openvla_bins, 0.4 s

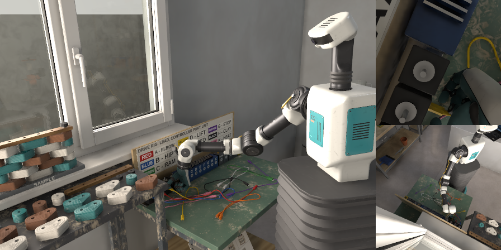R -84 321 1479, -64 75 -15, 53 58 62, 13, tips 17 27 106, 18 66 108, 7 43 69, -10 41 61, -22 40 55. Base. Camera 783, -4 -95 -30

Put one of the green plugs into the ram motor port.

131 125 129 128 128 128 31 128 128 128 128 128 128 128 127 132 128 128 130 128 127 129 128 128 128
